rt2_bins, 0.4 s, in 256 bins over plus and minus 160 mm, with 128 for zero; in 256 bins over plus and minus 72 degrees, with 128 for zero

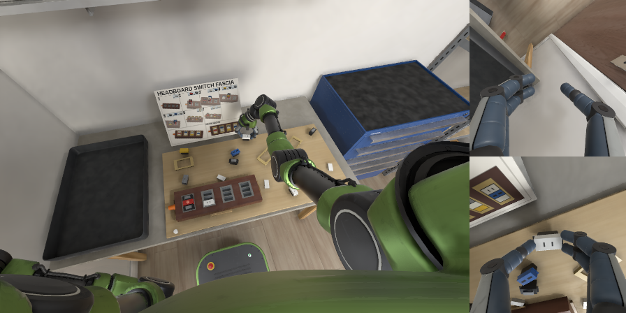R 690 -227 62, 1 0 -100, -27 -96 -1, 38, tips 0 -27 145, 12 28 146, -12 28 146. L 159 569 248, 2 24 -97, -75 64 15, 40, tips 0 29 146, 12 -28 147, -12 -28 147. Base. Head -14 59. Camera 100 -16 879, 50 -12 -86, -24 -97 0

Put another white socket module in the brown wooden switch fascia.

0 101 152 163 128 128 132 206 128 124 129 128 131 129 128 131 129 128 128 128 128 128 128 174 128 128 128 128 128 128 128 128 128 128 128 128 128 128
